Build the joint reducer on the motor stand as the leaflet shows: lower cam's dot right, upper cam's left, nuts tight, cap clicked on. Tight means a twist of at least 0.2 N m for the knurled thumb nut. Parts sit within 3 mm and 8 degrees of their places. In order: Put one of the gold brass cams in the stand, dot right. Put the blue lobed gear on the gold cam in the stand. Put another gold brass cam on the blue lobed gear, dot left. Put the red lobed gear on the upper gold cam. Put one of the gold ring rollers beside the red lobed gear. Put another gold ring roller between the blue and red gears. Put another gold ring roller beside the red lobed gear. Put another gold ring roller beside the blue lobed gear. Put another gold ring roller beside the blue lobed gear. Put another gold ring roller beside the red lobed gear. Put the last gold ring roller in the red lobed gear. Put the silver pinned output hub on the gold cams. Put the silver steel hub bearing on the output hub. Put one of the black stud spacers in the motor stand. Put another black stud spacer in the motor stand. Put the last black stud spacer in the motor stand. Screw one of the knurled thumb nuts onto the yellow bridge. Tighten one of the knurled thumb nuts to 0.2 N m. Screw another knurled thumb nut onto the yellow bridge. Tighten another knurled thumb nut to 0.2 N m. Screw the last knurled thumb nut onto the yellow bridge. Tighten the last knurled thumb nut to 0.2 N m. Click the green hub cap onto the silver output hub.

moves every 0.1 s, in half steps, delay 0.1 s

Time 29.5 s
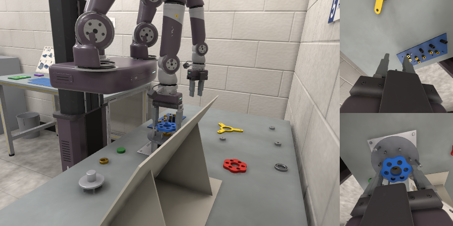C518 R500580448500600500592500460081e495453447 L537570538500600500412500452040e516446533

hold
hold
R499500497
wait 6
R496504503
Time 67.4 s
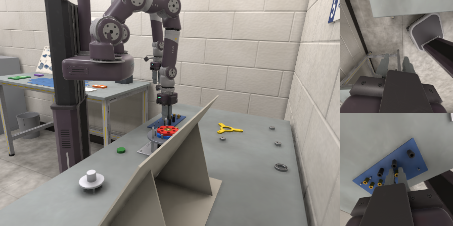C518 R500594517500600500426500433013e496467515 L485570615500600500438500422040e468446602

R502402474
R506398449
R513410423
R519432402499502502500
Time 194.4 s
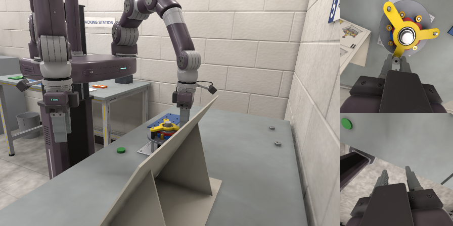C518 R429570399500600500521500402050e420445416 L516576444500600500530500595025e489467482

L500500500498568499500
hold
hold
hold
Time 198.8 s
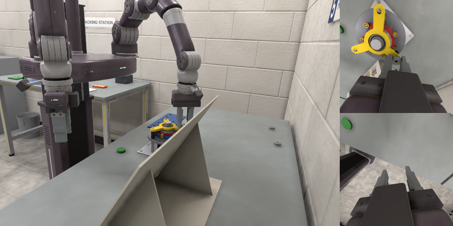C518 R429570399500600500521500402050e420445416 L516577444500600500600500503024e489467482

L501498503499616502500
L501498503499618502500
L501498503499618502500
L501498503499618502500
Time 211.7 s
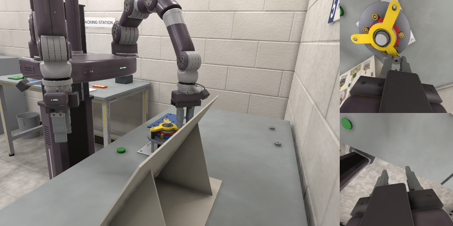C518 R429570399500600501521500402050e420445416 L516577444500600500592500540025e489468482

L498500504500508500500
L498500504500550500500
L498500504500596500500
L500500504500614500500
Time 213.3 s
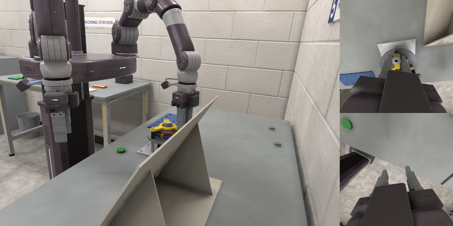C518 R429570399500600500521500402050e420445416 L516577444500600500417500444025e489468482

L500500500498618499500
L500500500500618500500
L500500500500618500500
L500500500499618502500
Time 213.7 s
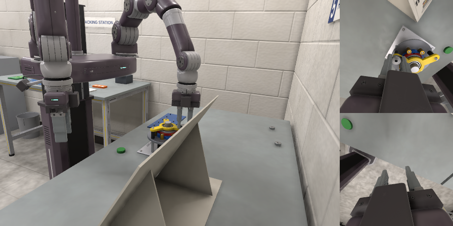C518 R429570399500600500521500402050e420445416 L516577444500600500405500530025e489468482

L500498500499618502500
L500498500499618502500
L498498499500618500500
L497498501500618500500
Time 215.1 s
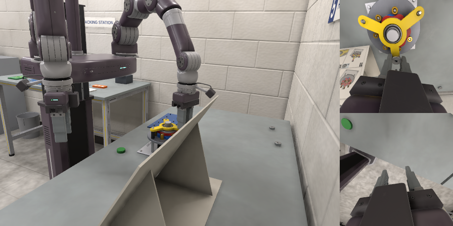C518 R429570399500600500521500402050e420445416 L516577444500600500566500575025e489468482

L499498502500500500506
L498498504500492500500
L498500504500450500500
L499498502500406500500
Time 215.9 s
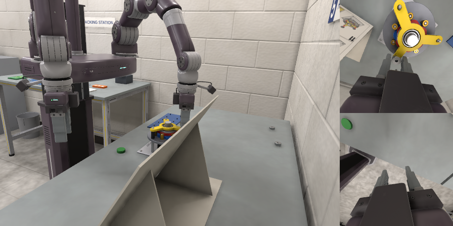C518 R429570399500600500521500402050e420445416 L516577444500600500480500598031e489468482

L499498502501384498500
L499498502500384500500
L499498502500384500500
L499498502500384500500
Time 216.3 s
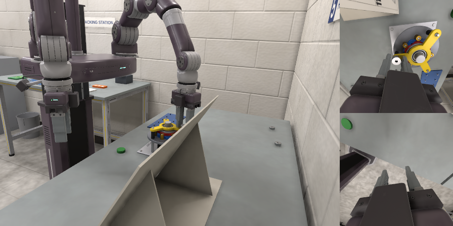C518 R429570399500600501521500402050e420445416 L516577444500600500411500546031e489468482

L499498502500384500500
L500498504500384500500
L500498504500384500500
L499498502500384500500
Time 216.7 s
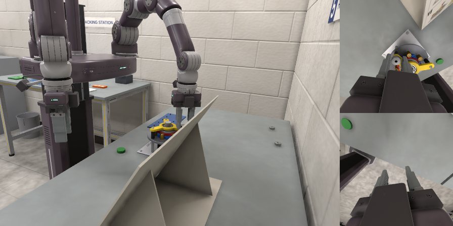C518 R429570399500600500521500402050e420445416 L516577444500600500408500460031e489468482

L499498502501384498500
L499498502501392498500
L499498502500432500500
L498498504499476502469
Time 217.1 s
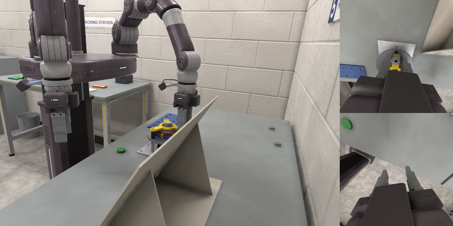C518 R429570399500600500521500402050e420445416 L516577444500600500460500408031e489468482

hold
hold
hold
L499498502498508499500
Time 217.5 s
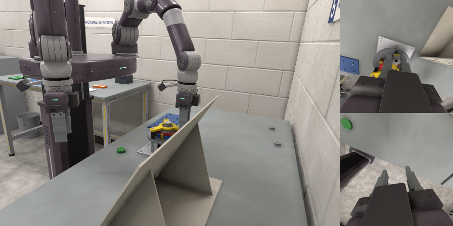C518 R429570399500600500521500402050e420445416 L516577444500600500470500404025e489468482

L499498502498544499500
L499498502500584500500
L499498502500602500500
L499498502500604500500
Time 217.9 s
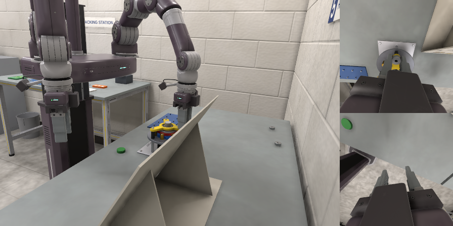C518 R429570399500600500521500402050e420445416 L516577444500600500433500426025e489468482

L499498502499604502500
L499498502499604502500
L499498502500604500500
L499498502500604500500
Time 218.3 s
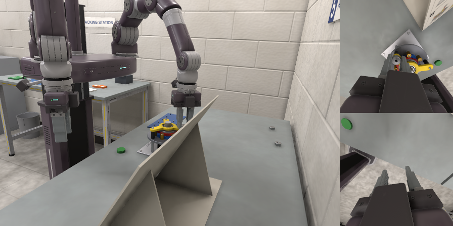C518 R429570399500600500521500402050e420445416 L516577444500600500400500496025e489468482

L499498502499604502500
L499498502499604502500
L499498502500604500500
L501498503498606499500
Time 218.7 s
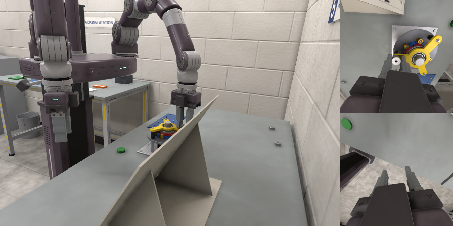C518 R429570399500600500521500402050e420445416 L516577444500600500427500569025e489468482

L501498503497606501500
L501498503500598500500
L500498500500562500500
hold
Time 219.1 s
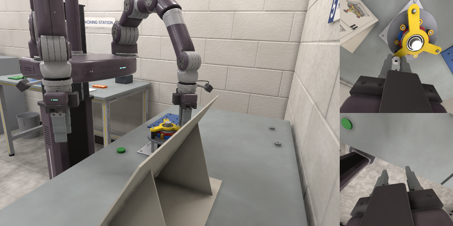C518 R429570399500600500521500402050e420445416 L516577444500600500491500600026e489468482

L499498502498504499500
hold
hold
L499498502500522500500
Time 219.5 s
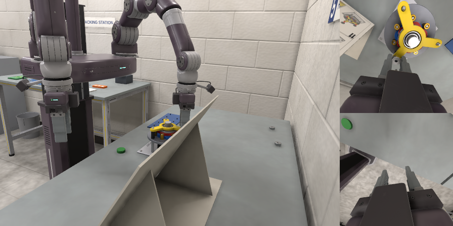C518 R429570399500600500521500402050e420445416 L516577444500600500495500600025e489468482

L499498502500540500500
L502500501500530500500
hold
hold
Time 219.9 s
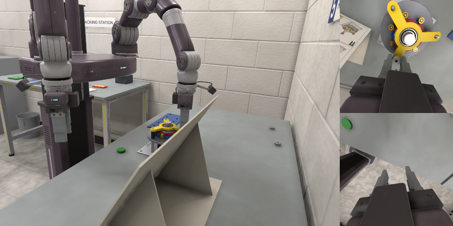C518 R429570399500600500521500402050e420445416 L516577444500600500515500599025e489468482

hold
L499500502498520499500
L499500502498538499500
L499498502500528500500
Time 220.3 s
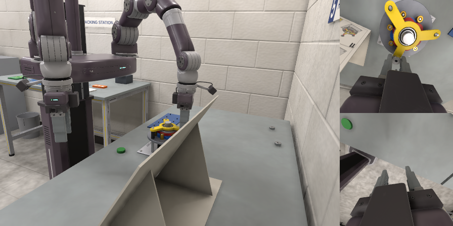C518 R429570399500600500521500402050e420445416 L516577444500600500521500598025e489468482

L499498502500512500500
hold
hold
L499498502500522500500
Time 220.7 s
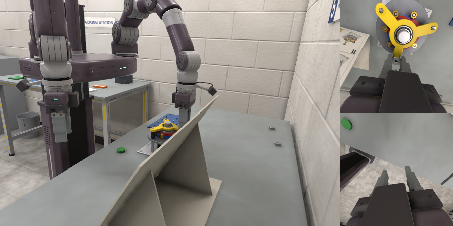C518 R429570399500600500521500402050e420445416 L516577444500600500533500594024e489468482

L499498502500540500500
L499498502499532502500
hold
hold
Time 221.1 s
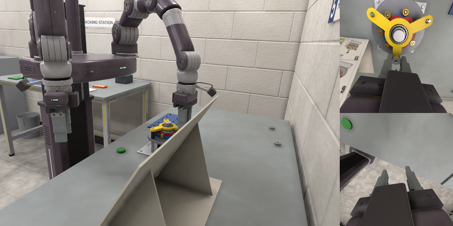C518 R429570399500600500521500402050e420445416 L516577444500600500550500586025e489468482

hold
L500498500498500499510
L500498500498500499506
hold
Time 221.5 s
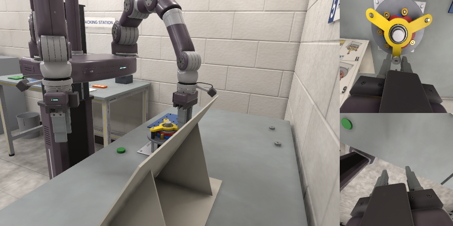C518 R429570399500600500521500402050e420445416 L516577444500600500551500586035e489468482

hold
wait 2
L500492504
L500480504
L499460502
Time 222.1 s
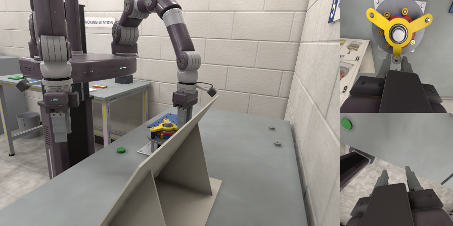C518 R429570399500600501521500402050e420445416 L516576444500600499551500586031e489467483

L499438502
L499424502
L498422504502500501500
L498432504
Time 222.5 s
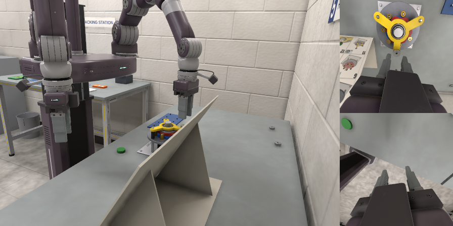C518 R429570399500600501521501402050e420445416 L516562444500600499551501586031e486457487

L500450504
L501472503
L499488502
L499496502
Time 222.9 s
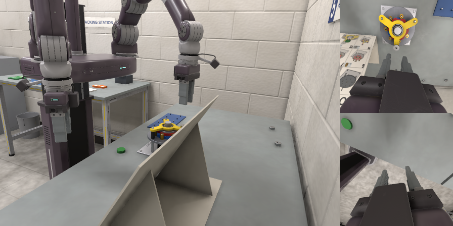C518 R429570399500600501521500402050e420445416 L516553444500600500551500586031e484453488

hold
hold
B501502497
B503509486
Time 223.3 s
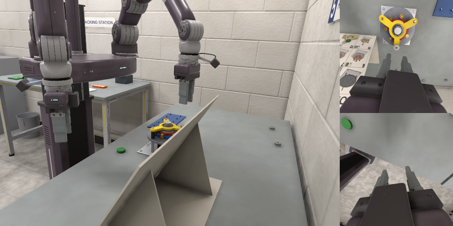C518 R429570399500600501521500402050e420445416 L516553444500600500551500586031e485453488

B505519472
B508528459
B512536447
B514542438
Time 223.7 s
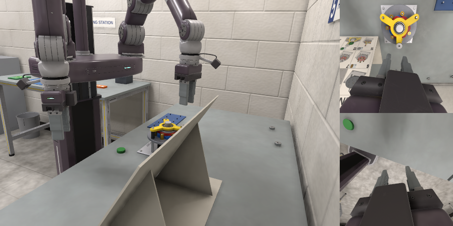C518 R425570405500600500509500400050e419445423 L517553440500600500561500579031e491453487

B516546432
B517547428
B517547428
B516545432
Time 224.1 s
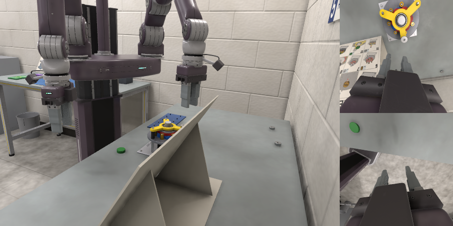C518 R421570417500600500487500401050e418445436 L518553431500600500576500565031e503453483

B514541439
B511535448
B509527459
B506518473
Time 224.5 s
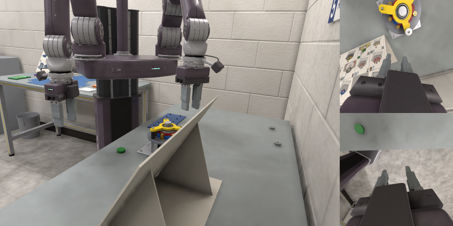C518 R420570427500600500472500404050e419445446 L518553425500600500586500551031e511453479

B502509487
hold
hold
hold
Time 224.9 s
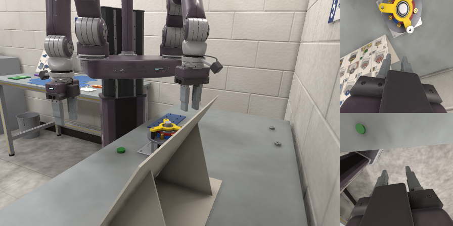C518 R419570428500600500469500405050e419445447 L517553424500600500587500549031e512453478

hold
hold
hold
hold
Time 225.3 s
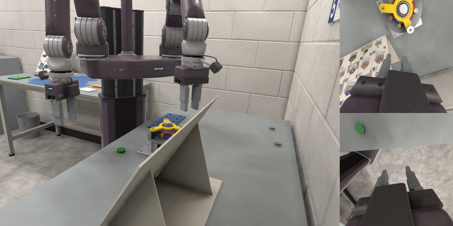C518 R419570428500600500469500405050e420445447 L517553424500600500587500549031e512453478

hold
L512496508500494500500
L526498516500484500509
L548508525500470500500
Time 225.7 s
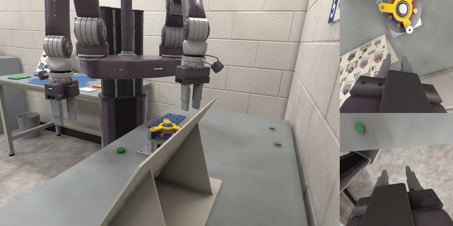C518 R419570428500600500469500405050e420445447 L519553425500600500584500554036e513452479

L569520536500456500500
L585530544500446500500
L596536550500438500500
L599538553501436498500
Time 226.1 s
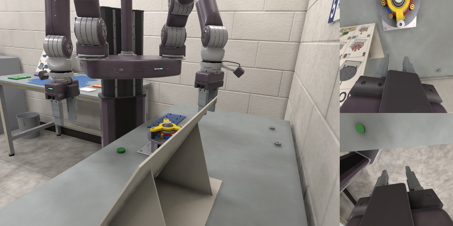C518 R419570428500600500469500405050e420445447 L537560433499600500556501583040e524454481

L601540552499436497500
L599544552499436497500
L599544552501436498500
L599544552501436498500
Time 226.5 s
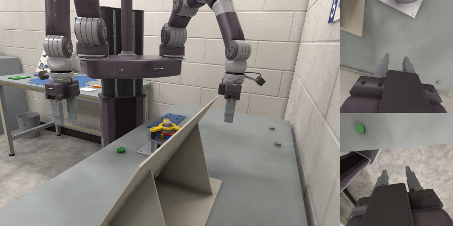C518 R419570428500600500469500405050e419445447 L557568443499600500517501599040e534457483

L599544552501436498500
L599544552501438498500
L600544550501438498500
L599546549500436496500
